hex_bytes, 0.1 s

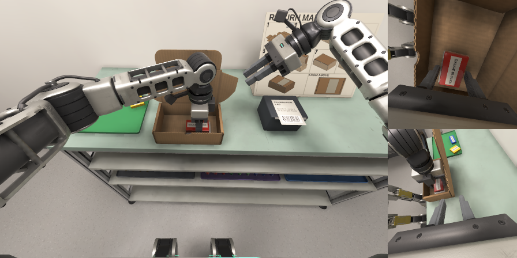R 168 272 418, -71 71 2, 2 0 100, 32. L 17 413 347, 0 100 0, 2 0 100, 59. Base. Head 0 52. Camera 444, 0 78 62, 100 0 0

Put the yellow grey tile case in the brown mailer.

800800800800800800B5880C7FF733800800800761800800800800800
